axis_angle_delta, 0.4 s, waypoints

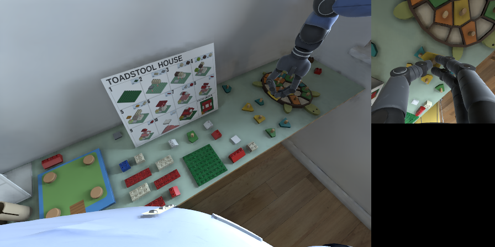R 746 -267 94, -1 0 -100, -27 -96 0, 0, tips 0 -12 176, 15 13 179, -15 6 176. Base. Camera 127 11 613, 56 13 -82, 22 -97 0

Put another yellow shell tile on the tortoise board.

position: 5.6 -2.9 -1.5; rotation: -0.07 -0.12 0.99 3.0; thumb: 0.0 0.6 -0.2; index: 0.0 -1.0 -0.4; middle: 0.0 0.0 0.0
base: 0.0 0.0 0.0
